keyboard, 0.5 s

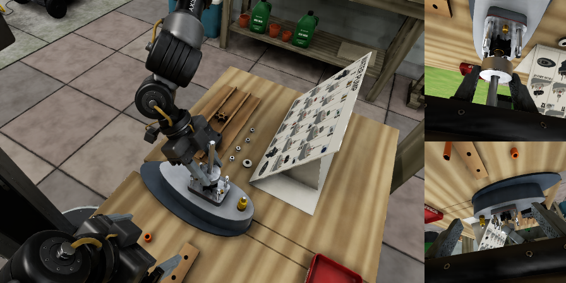R -87 476 160, 35 81 47, -80 0 60, 110. L 23 510 327, 54 78 -31, 50 0 87, 47. Base. Camera 1468, 4 77 63, 100 -5 0

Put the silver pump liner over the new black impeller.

L> d2 f16 w1 x10
